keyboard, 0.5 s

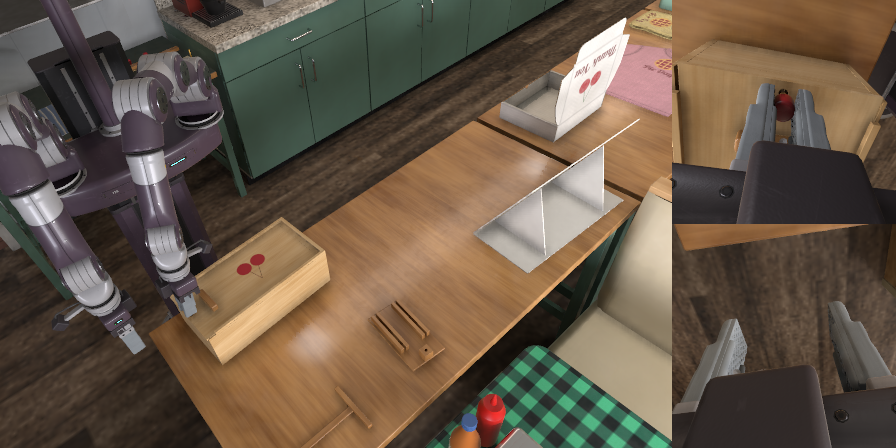R -550 909 591, 0 100 0, 68 0 -74, 65. L -451 944 683, -9 99 -8, -68 0 74, 16. Base. Camera 1092, -7 71 70, 99 10 0

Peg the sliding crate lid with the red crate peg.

L> f2 s2 x16
